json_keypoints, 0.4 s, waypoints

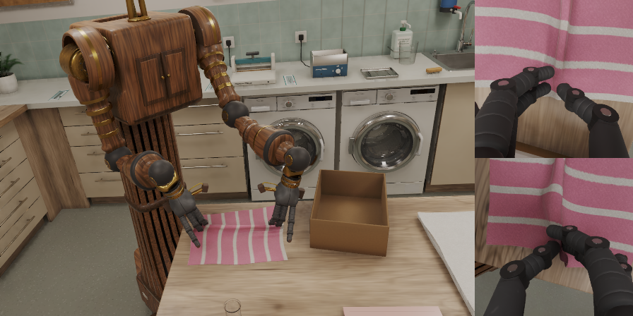R 449 -134 53, 13 33 -93, 90 -44 -3, 0, tips 0 -1 145, 23 1 145, 0 16 148, -23 85 142. L 609 68 37, -20 -21 -96, -77 64 2, 6, tips 0 13 145, 23 -9 146, 0 -11 147, -23 -101 131. Camera 1355 -664 827, -69 55 -47, 65 75 -9
{"right": {"points": [433.5, -173.7, 165.1, 440.5, -129.2, 53.5, 458.5, -138.0, 52.9], "thumb": [0.0, -1.3, 144.6], "index": [23.0, 0.7, 145.1], "middle": [0.0, 16.3, 147.8], "ring": [-23.0, 84.5, 142.2]}, "left": {"points": [633.1, 93.4, 152.2, 598.7, 76.4, 37.8, 618.9, 59.6, 37.2], "thumb": [0.0, 12.7, 145.1], "index": [23.0, -8.7, 146.3], "middle": [0.0, -11.3, 146.7], "ring": [-23.0, -100.9, 130.8]}}

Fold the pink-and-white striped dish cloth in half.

{"right": {"points": [435.5, -169.5, 189.4, 443.0, -125.0, 77.8, 461.0, -133.7, 77.3], "thumb": [0.0, 3.7, 142.3], "index": [23.0, 0.5, 144.8], "middle": [0.0, 6.8, 144.7], "ring": [-23.0, 84.7, 142.4]}, "left": {"points": [633.3, 94.7, 180.9, 587.0, 85.6, 67.3, 628.6, 51.0, 66.1], "thumb": [0.0, 26.8, 145.1], "index": [23.0, -25.3, 146.8], "middle": [0.0, -25.0, 146.9], "ring": [-23.0, -102.2, 129.7]}}
